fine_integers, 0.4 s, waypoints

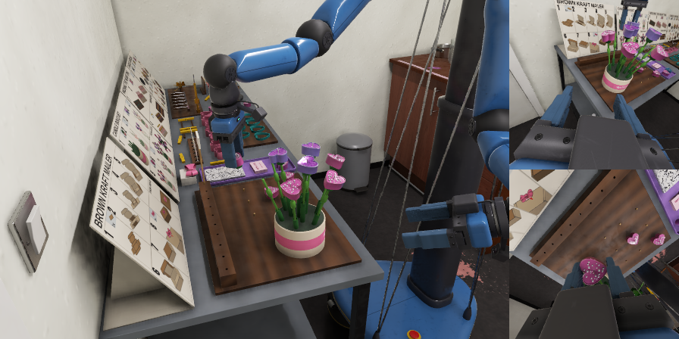R 654 2 229, -7 -6 -100, -64 -76 9, 42. L 438 391 205, 66 -66 -36, -71 -71 0, 73. Base. Camera 899 829 660, -30 -83 -48, -93 37 -6
65427,173,22906,28747,-10553,-779,4173,43822,39104,20468,21116,-8760,14531,7273,0,0,0

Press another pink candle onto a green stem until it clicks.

64921,7139,25891,30760,-5007,-727,3187,43852,39131,20465,21116,-8760,14531,7273,-4,-1,-1
